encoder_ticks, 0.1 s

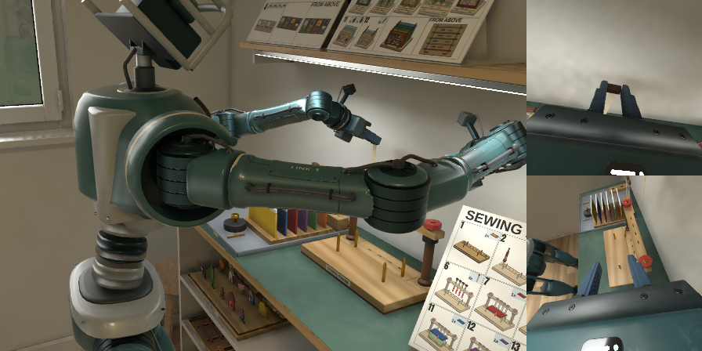R joints 90 43 -81 62 137 -84 -77, 563 -185 299, -7 79 -60, 99 10 1, 47. L joints 73 33 -62 94 24 -76 58, 671 175 309, 87 8 -48, 9 -100 0, 25. Torso joints 451. Base. Camera -128 -950 615, 37 88 -30, 92 -38 2
3067,2538,1125,2753,3606,1091,1176,47,2874,2419,1346,3117,2319,1189,2707,25,451,0,0,2048

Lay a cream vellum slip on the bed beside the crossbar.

3067,2538,1125,2754,3606,1092,1176,47,2912,2356,1342,3119,2312,1116,2724,0,452,0,0,2048
